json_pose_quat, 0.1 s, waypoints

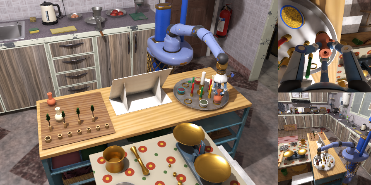R 730 55 97, 13 2 -99, 82 -56 10, 18, tips 0 -17 146, 14 8 146, -16 9 146. Base. Camera 1940 -960 1176, -76 27 -59, 33 94 0
{"arm": {"position": [0.730, 0.055, 0.097], "rotation": [0.022, 0.881, 0.469, 0.063], "gripper": 0.018, "thumb": [0.000, -0.017, 0.146], "index": [0.014, 0.008, 0.146], "middle": [-0.016, 0.009, 0.146]}, "base": [0.000, 0.000, 0.000]}

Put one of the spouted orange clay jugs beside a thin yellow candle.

{"arm": {"position": [0.730, 0.055, 0.091], "gripper": 0.004, "thumb": [0.000, -0.004, 0.140], "index": [-0.001, 0.000, 0.138], "middle": [0.000, 0.000, 0.137]}}
